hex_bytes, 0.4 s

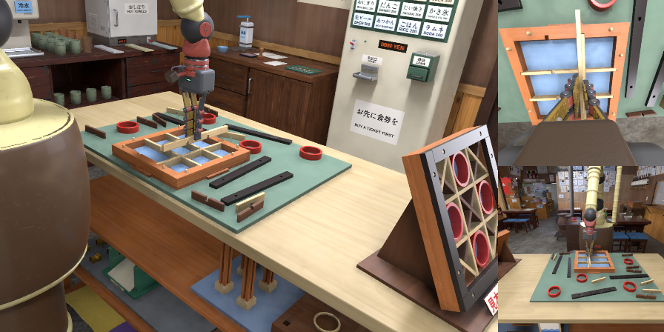R -114 412 1080, 1 100 0, 76 -1 -65, 7. Base. Camera 507, 4 42 91, 100 -8 0

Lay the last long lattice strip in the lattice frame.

6E2523855800800800FFD800800800
